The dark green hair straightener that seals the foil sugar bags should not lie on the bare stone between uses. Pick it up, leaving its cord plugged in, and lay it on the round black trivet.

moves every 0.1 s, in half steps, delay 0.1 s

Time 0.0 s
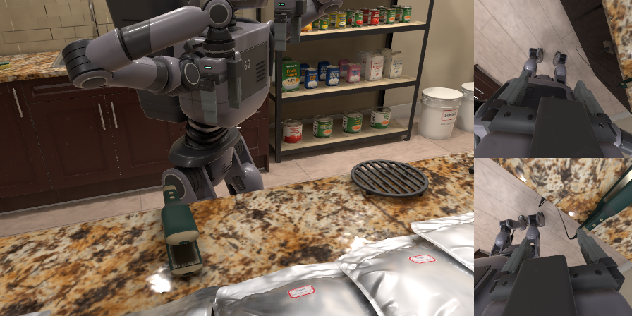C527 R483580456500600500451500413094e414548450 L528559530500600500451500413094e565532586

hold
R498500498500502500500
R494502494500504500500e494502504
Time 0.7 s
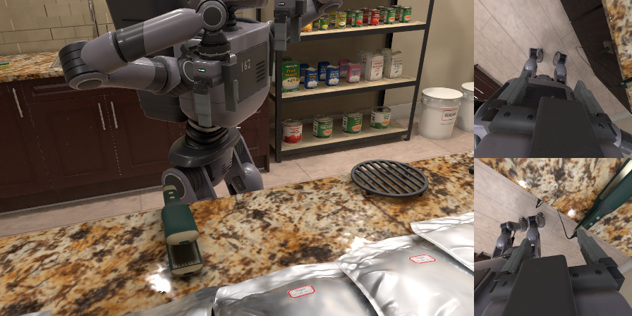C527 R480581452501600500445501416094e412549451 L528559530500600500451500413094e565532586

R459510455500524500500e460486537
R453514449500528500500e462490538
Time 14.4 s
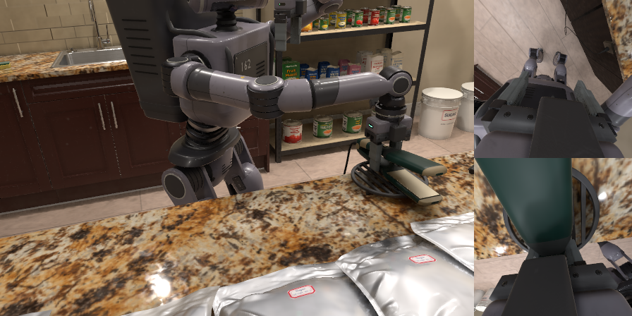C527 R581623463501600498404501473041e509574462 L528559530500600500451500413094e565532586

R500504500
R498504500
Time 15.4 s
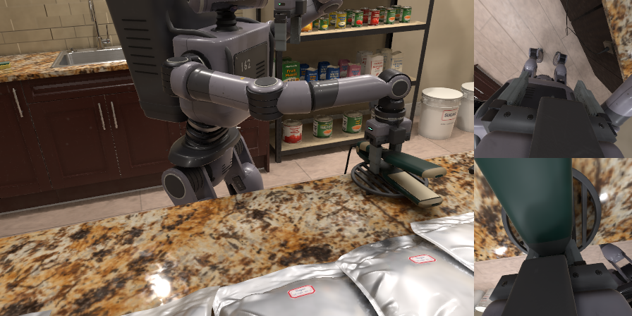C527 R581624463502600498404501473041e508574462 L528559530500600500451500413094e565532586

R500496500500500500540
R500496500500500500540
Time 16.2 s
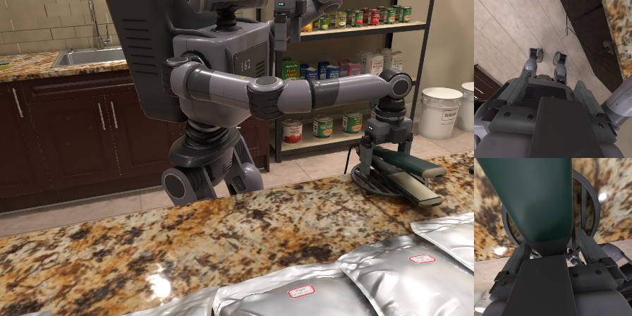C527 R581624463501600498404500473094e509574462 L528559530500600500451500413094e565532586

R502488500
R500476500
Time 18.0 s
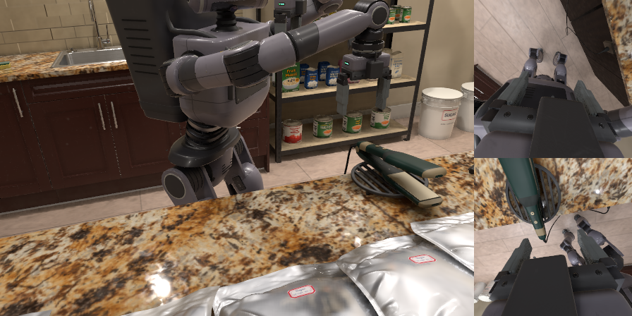C527 R565586470501600499404501473094e497552454 L528559530500600500451500413094e565532586

hold
hold
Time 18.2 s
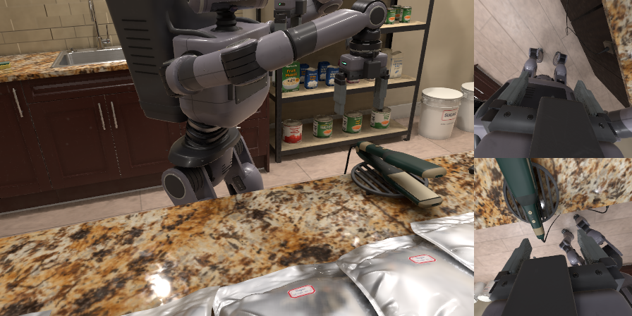C527 R564586470501600500404501473094e496551454 L528559530500600500451500413094e565532586

hold
hold
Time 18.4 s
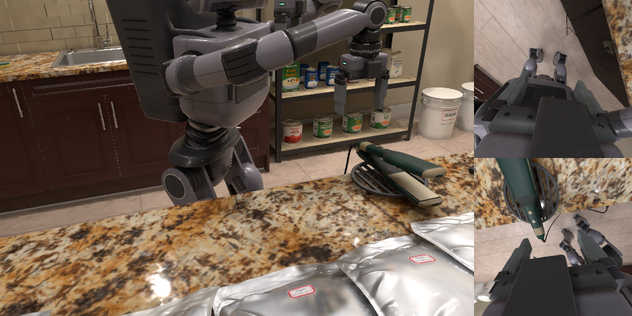C527 R564586470501600500404500473094e496551454 L528559530500600500451500413094e565532586

hold
hold
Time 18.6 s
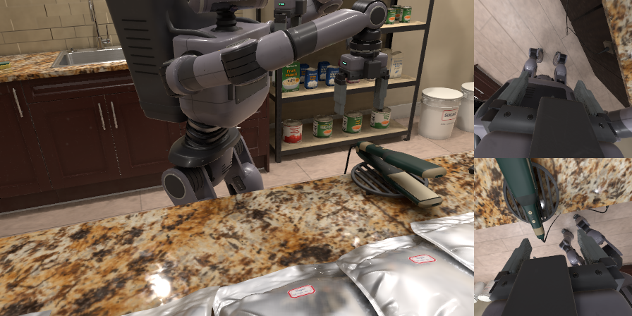C527 R564586470501600500404500473094e496551454 L528559530500600500451500413094e565532586

hold
hold
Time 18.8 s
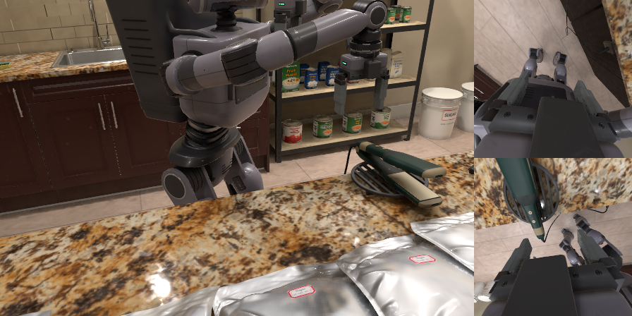C527 R564586470501600500404500473094e496551454 L528559530500600500451500413094e565532586

hold
hold
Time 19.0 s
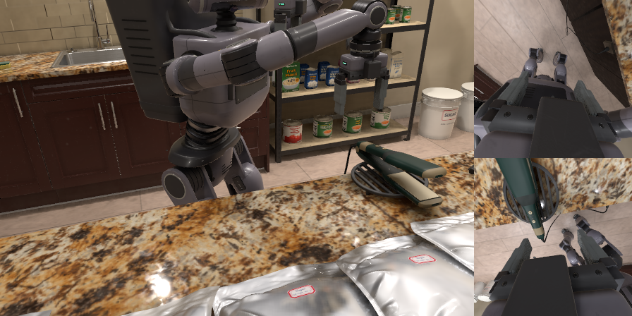C527 R564586470501600500404500473094e496551454 L528559530500600500451500413094e565532586

done
